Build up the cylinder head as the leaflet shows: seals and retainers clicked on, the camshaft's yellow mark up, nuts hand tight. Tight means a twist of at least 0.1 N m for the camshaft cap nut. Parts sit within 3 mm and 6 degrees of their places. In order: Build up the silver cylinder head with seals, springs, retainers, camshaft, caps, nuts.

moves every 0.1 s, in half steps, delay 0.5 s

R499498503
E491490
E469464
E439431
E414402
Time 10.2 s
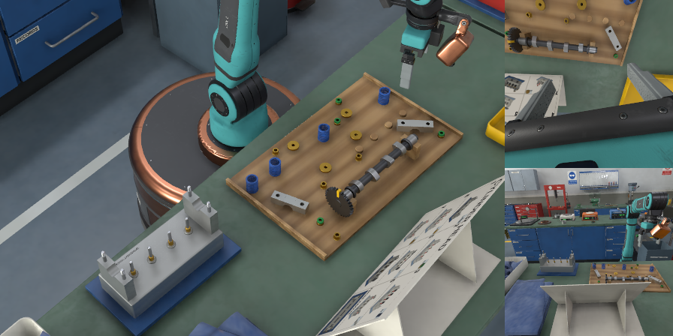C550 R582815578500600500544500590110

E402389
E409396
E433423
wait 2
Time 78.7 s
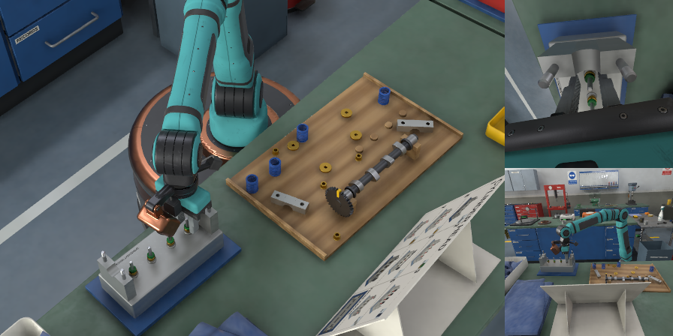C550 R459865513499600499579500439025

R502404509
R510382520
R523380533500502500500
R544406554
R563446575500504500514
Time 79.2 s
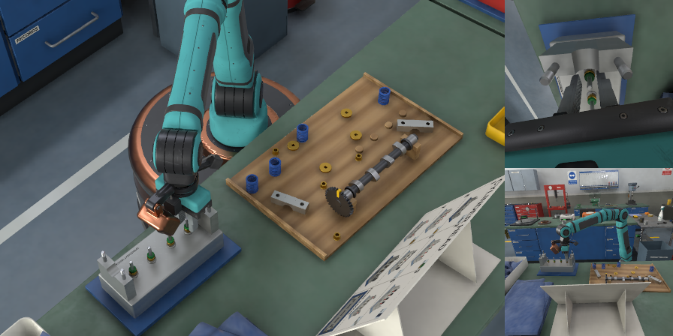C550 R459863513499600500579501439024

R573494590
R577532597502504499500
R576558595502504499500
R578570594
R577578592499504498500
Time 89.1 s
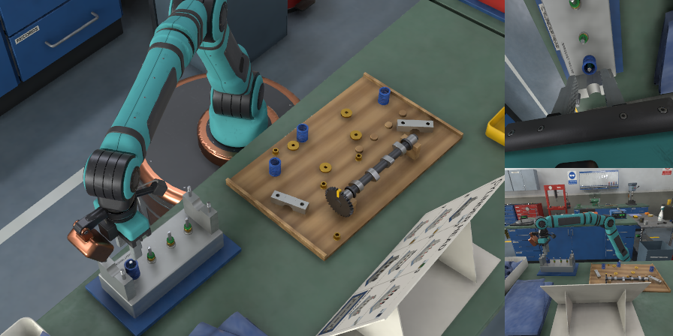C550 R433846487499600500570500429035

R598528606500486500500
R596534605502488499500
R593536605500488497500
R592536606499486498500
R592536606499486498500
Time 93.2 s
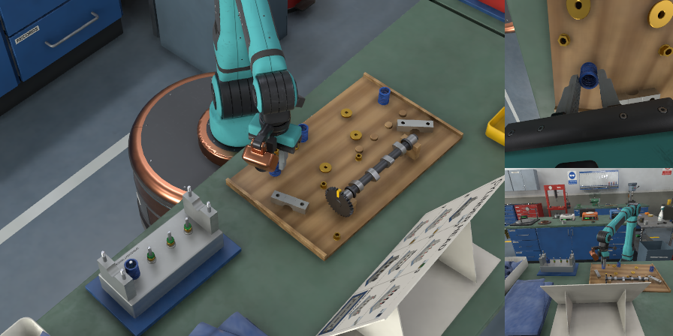C550 R507877564499600499590500456027

R498460501
R498474501
hold
hold
hold
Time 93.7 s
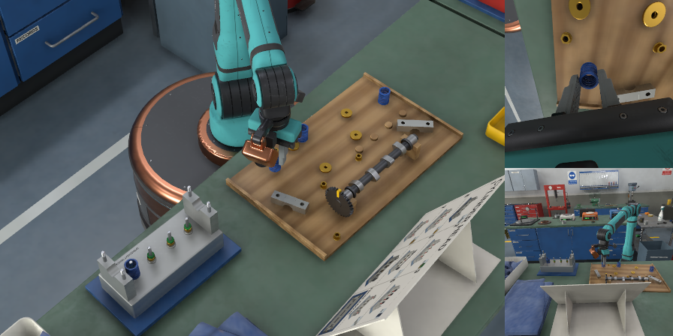C550 R507872564500600500590500456027

hold
R500480500
R500460500
R499426498500498500500
R495398498500494500500
R483378488500482500500
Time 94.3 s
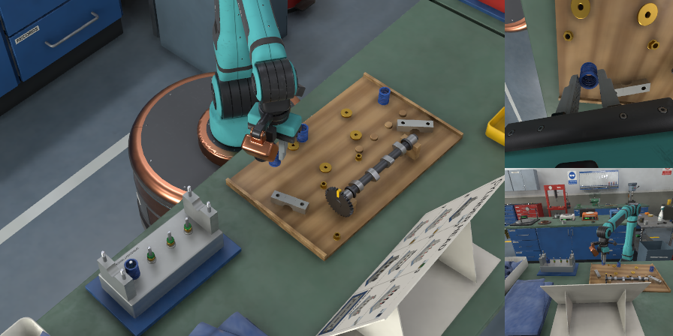C550 R507868564499600500590500456027

R471370476500468500500
R454376455500450500500
R438390436500436500500
R424414419500424500500
R414438409500420500500
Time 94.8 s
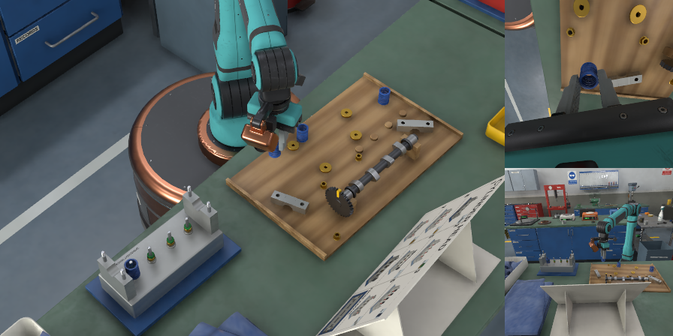C550 R507857564499600500591500457027

R404462400500418500500
R397478399500418502500
R394488398500418502500
R396492397500418502500
R397492399500418500500
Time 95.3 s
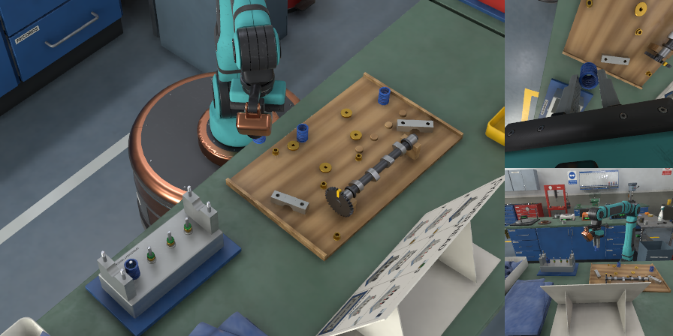C550 R497836553500600499600500494027

R399492399500418500500
R399492400500418500500
R399492398499418502500
R398494398499418501500
R396496399498418501500
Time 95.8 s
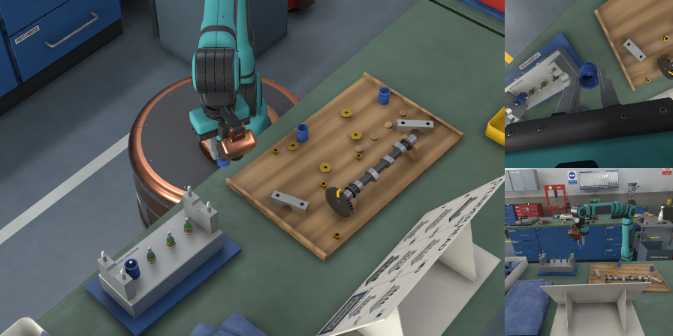C550 R477832533500600500588500547027

R398506401500422500500
R403522410500430500500
R421552425500448500500
R440578446498464501500
R464582468
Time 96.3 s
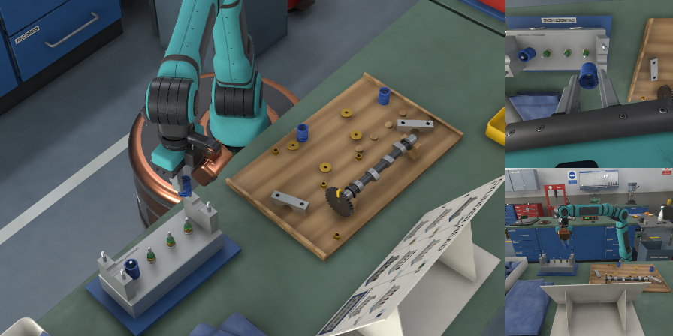C550 R458831512500600500550500587027

R484568484
R493544495
hold
hold
hold
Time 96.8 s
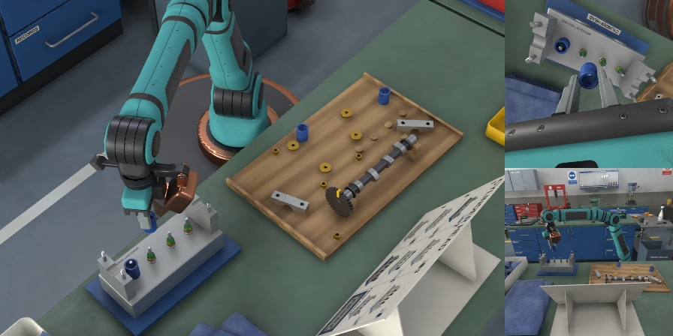C550 R442839496501600500513500599027

hold
R500510502
R502524502
R502538502
R502546502
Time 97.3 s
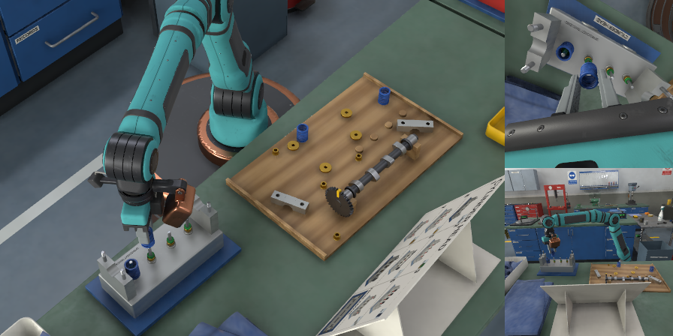C550 R440847495500600499510501599027

R500546502
R500544502
R500540502
R500536502
R500530502
R498524502
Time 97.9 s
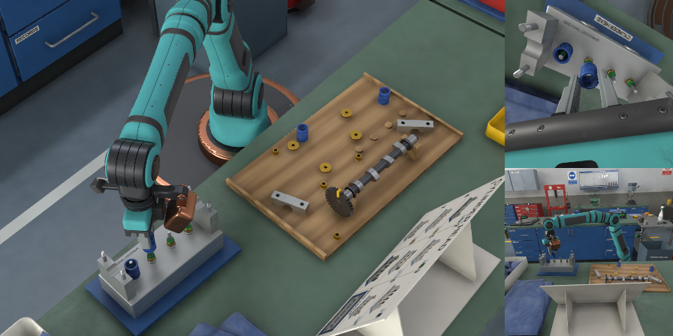C550 R441852495500600500511500599027

R498514502
hold
hold
hold
R500502502500500500514
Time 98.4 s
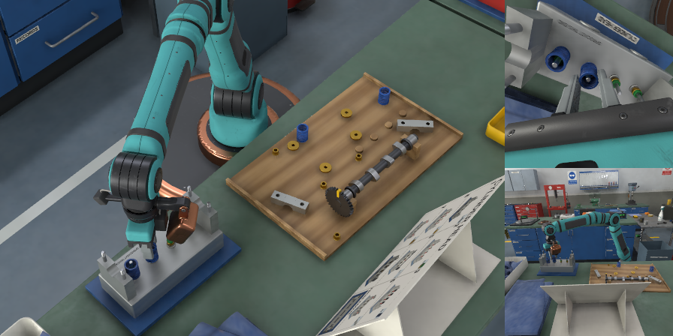C550 R441860495500600500511500599027

R500502502500500500508
hold
R498496504
R498486504
R498470502
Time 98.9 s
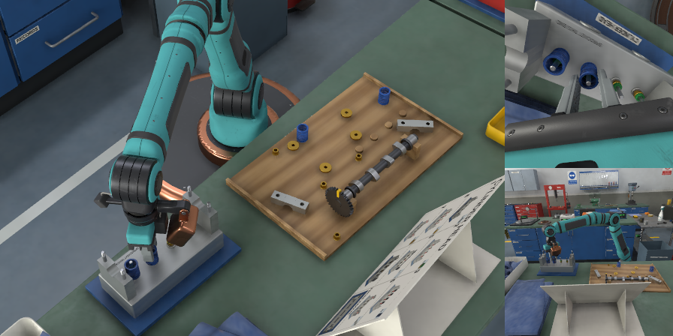C550 R441862495500600499511501599029

R500442504
R505412506
R514390519
R530382539
R549398563
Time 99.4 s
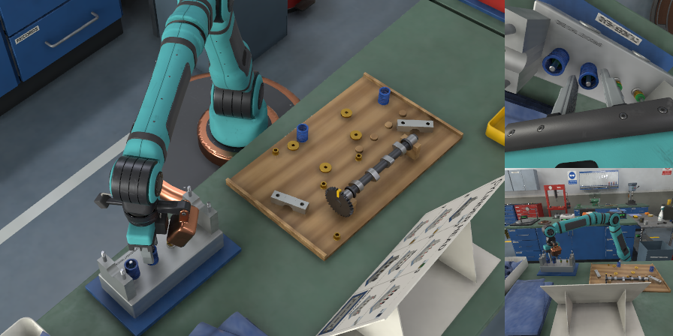C550 R441862495500600499511500599035

R569426585500502500500
R585462600502502500503
R592488609500504500500
R595506612
R593516614500504500500
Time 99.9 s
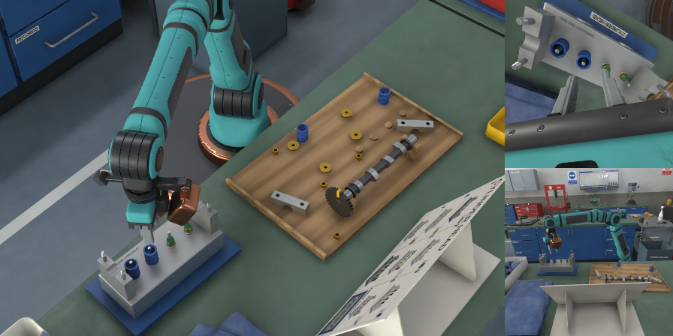C550 R443845498500600499511501599035

R594520614
R594522613
R595522615500504498500
R594522617
R592524617500504498500
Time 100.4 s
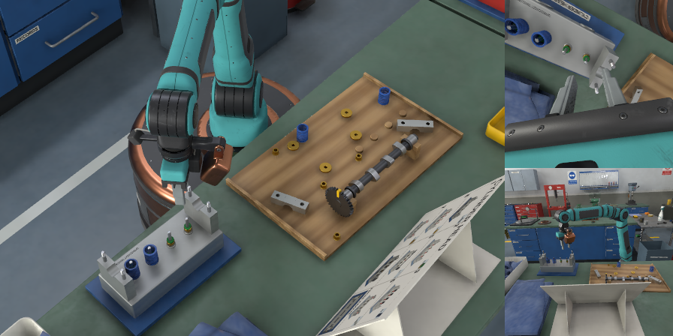C550 R460839517500600499512501599038

R593524616
R593524614502504498500
R596522615
R594520615
R595520614500502500500
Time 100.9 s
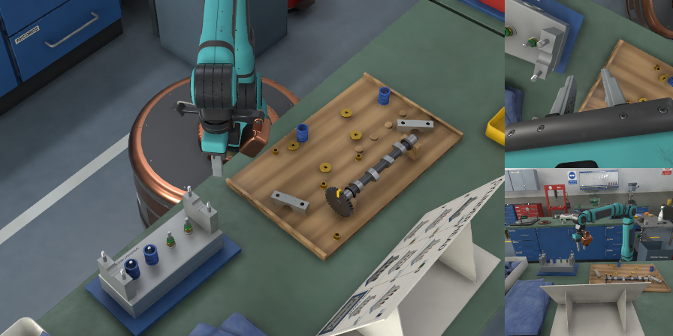C550 R479844539500600499514501599038

R594522614500504500500
R593522612
R594524612500504498500
R595528611
R586540604
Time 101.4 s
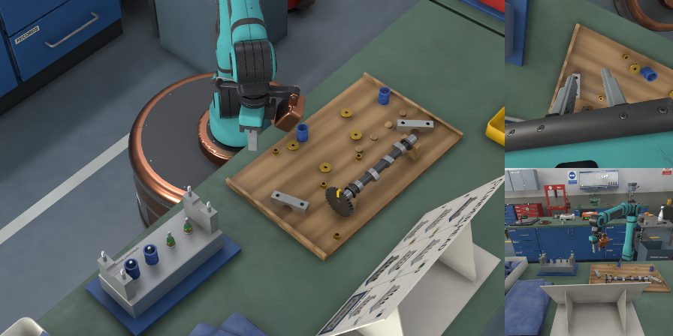C550 R497849560500600500516500599038

R573562586502502498500
R552572561
R531572535
R514554518
R503532507
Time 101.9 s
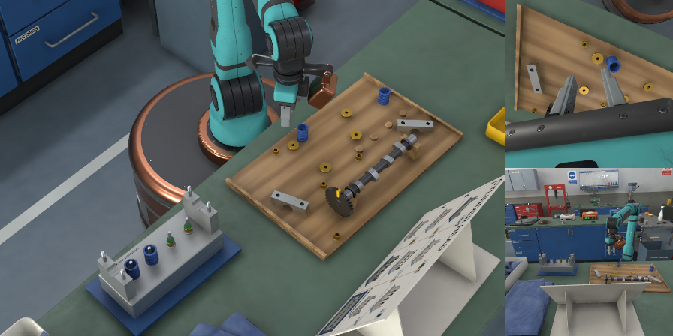C550 R516855582500600499519501598038

hold
hold
R500500500
hold
hold
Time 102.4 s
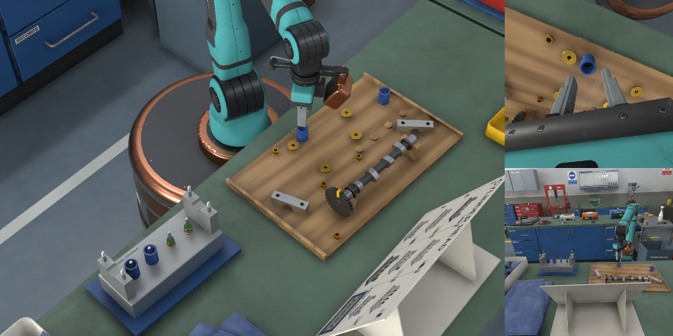C550 R524867592500600500519500598038

hold
hold
R498498500
R498500500
hold
hold
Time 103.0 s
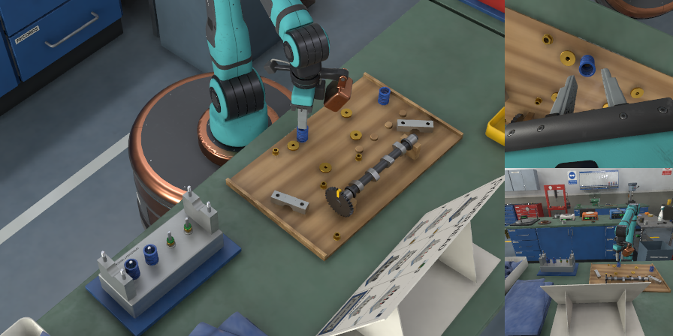C550 R525868591500600500519500598038

hold
R498508500
R496518501
R496530499
R494536499
R496538501
R496532501
R496520501
hold
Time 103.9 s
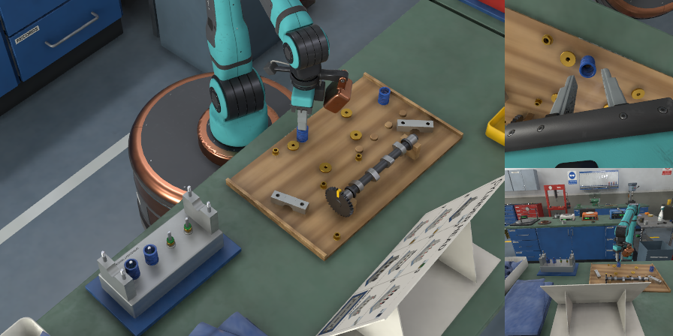C550 R524870591500600500519500598038

hold
R498500502500500500462
hold
hold
hold
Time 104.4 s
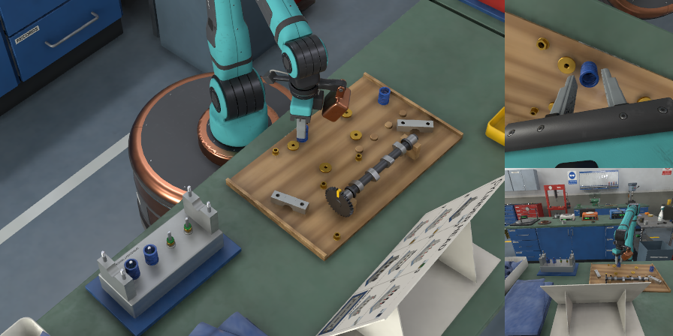C550 R524877591500600500519500598038

R500496500
R500482502
R500464502
R498450502
R498446502
R498458500
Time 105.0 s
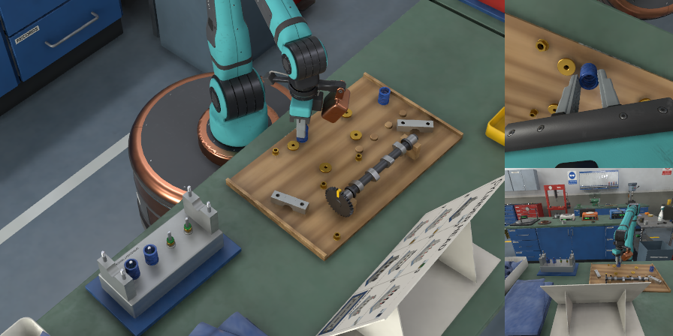C550 R524877591500600500519500598027

hold
hold
hold
hold
R493486493
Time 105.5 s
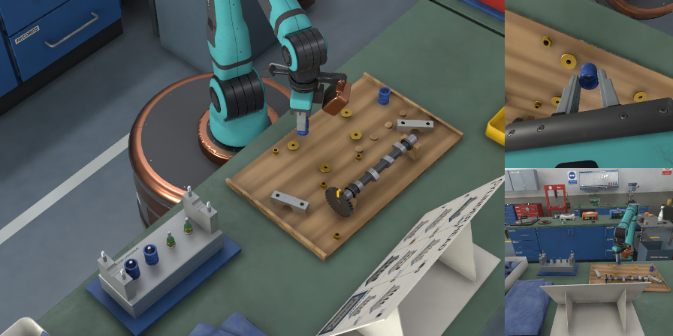C550 R524870591500600500519500598027

R482474481
R459460455
R437454429
R419448410498502500500
R411446399
R406444396
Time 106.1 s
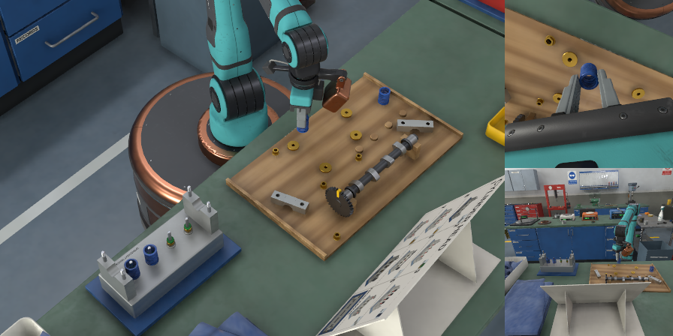C550 R524868591500600500519500598027

R406444396498504502500
R406446397
R405446395500504502500
R404446394
R403446392500504502500
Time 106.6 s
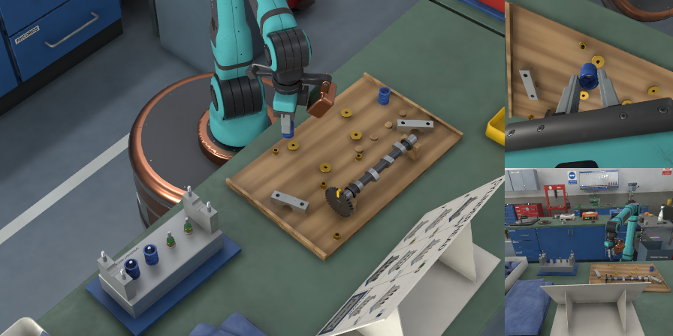C550 R513860578501600500520500598027

R404446392
R404444393
R406446395498504500500
R405448395
R405448395498504500500
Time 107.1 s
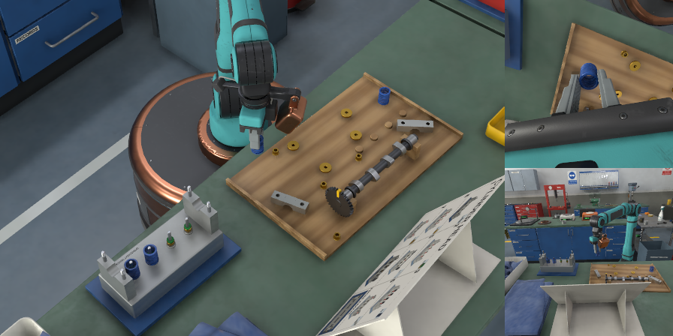C550 R495849557501600500522500598027

R404448394
R404450390500504502500
R406458390
R411484395
R421518405498502501500
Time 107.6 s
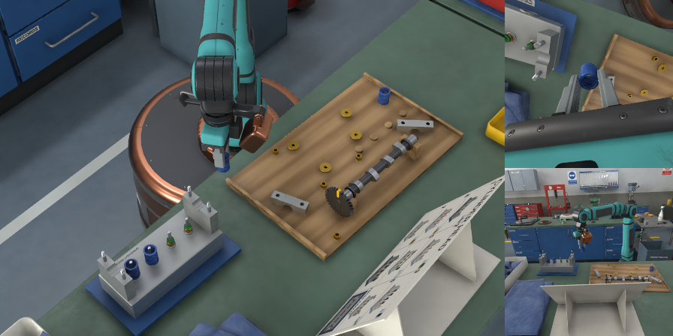C550 R476839536501600500524500597027

R439558427498502501500
R458588451
R477590475
R489574491
R496546499
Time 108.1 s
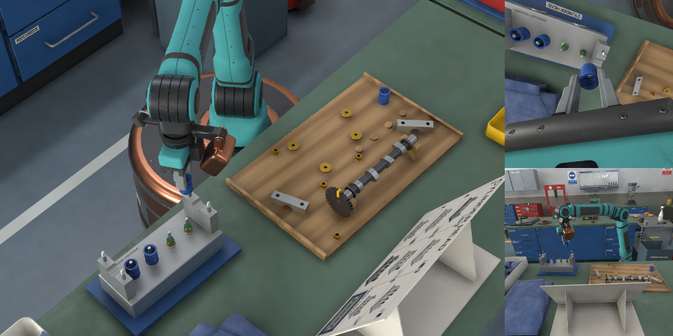C550 R458831514501600500526500596027

hold
hold
hold
hold
hold
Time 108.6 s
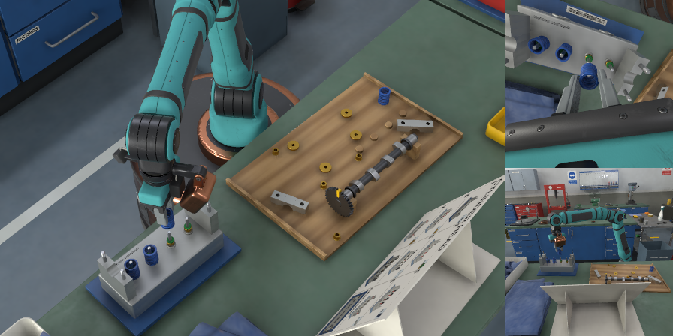C550 R450845504500600500527500596027

R501508504
R501520504
R501534504
R499542504
R499542504
R499540504
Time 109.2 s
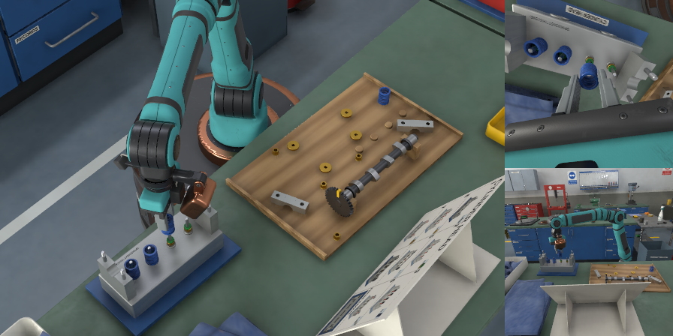C550 R450848504500600500527500596027

R499536504
R499534504
R499528504
R499522504
R499514502
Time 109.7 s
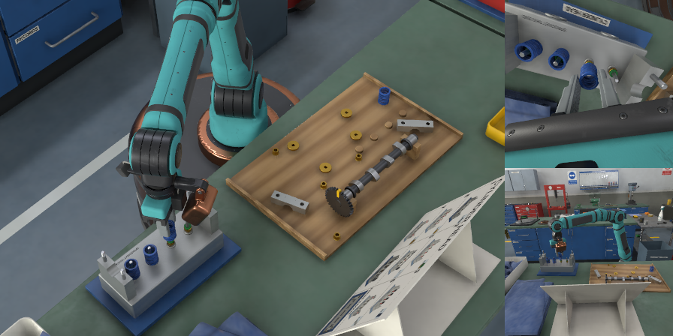C550 R450855504500600500527500596027

hold
hold
hold
R499500502500500500515
R499500502500500500508
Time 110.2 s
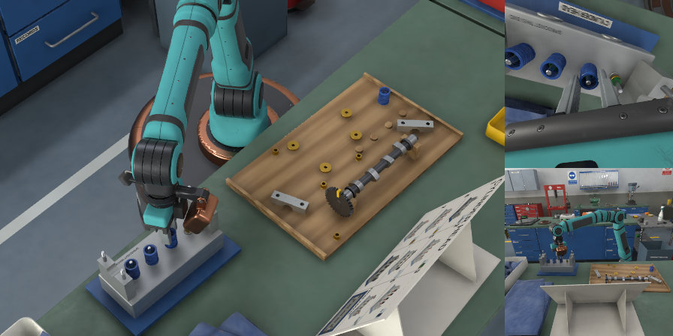C550 R450862504500600500527500596027

hold
hold
R501488502
R501472502
R501442504
R504408507
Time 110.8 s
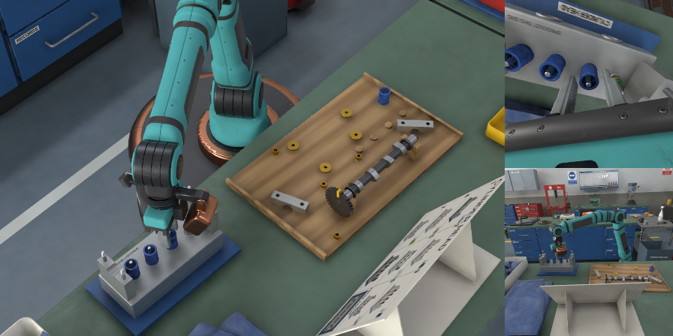C550 R450862504500600500527500596039

R519388522
R540382539
R562398559
R584428578
R596462594500498500503
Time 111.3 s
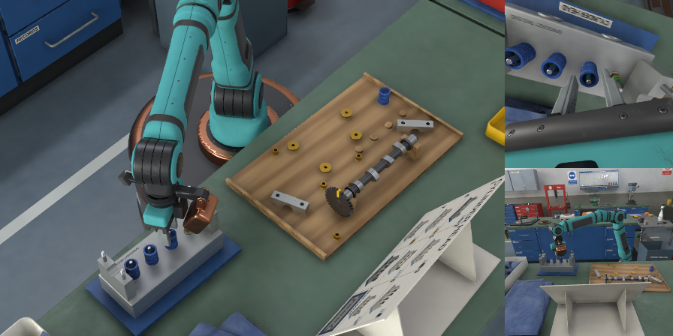C550 R450859504500600500527500596035

R607492601
R607510603
R605518604499498498500
R605522604
R605524607499498498500
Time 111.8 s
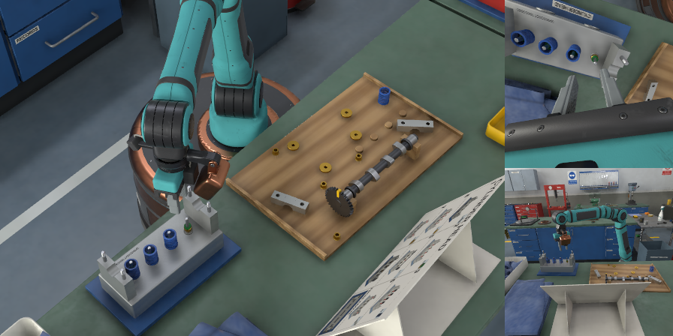C550 R458840512500600500527500596035

R607526606
R608526606502496499500
R608526604
R607526605
R606526606500498498500
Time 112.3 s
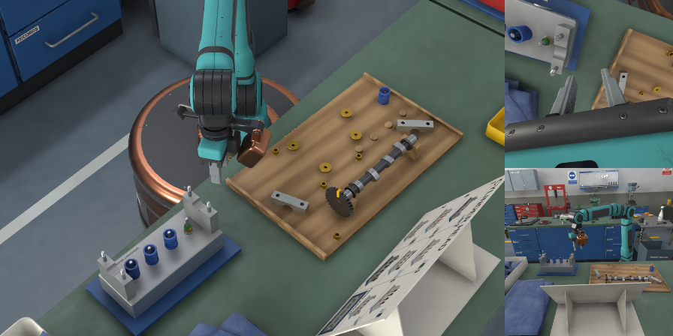C550 R479841531500600499526501597038

R608526605500498498500
R607524604
R609524602500498498500
R608524602
R609522606501496498500
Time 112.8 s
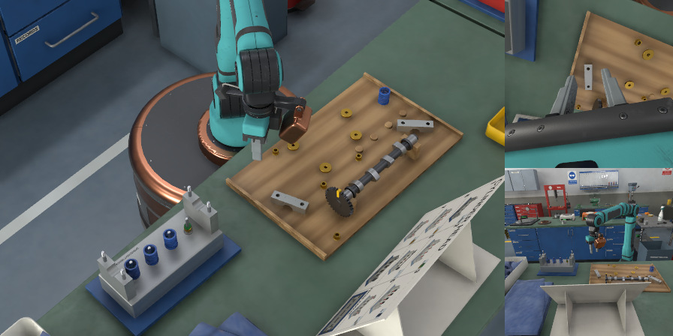C550 R500847551500600500524500597038

R609522606
R608524607
R607526603500498498500
R604528602
R603526601500498498500
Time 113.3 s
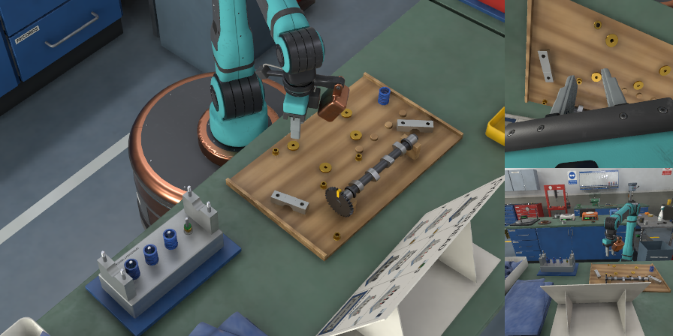C550 R522852571500600499523501597038

R605524600
R607522600502498498500
R607520600
R606520601502498498500
R605520597
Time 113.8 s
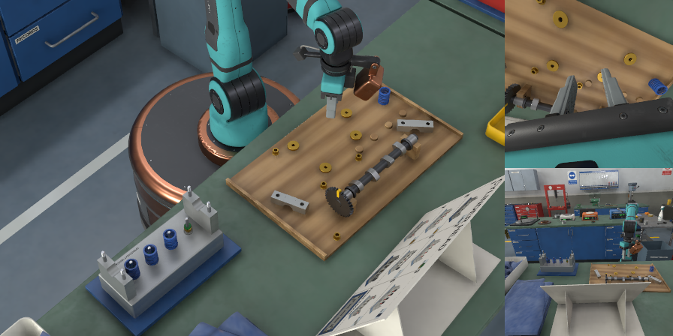C550 R543857591500600499521501598038

R592524584
R567530560
R540528537
R520520519
R508508509
